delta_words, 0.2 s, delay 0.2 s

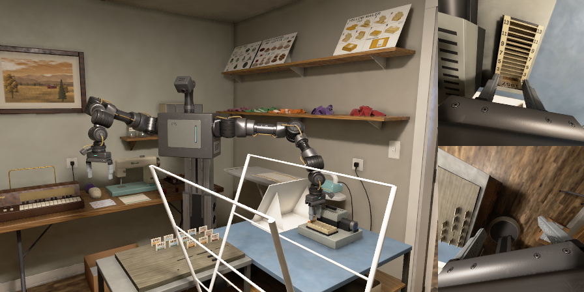R -588 357 1504, 0 100 0, -95 0 30, 110. L 507 594 1581, 0 100 -1, -82 -1 -57, 49. Base. Camera 1502, 0 14 99, 100 0 0

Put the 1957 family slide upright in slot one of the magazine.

R right 0 L down 10 tipaway 0 close 4 B500500500
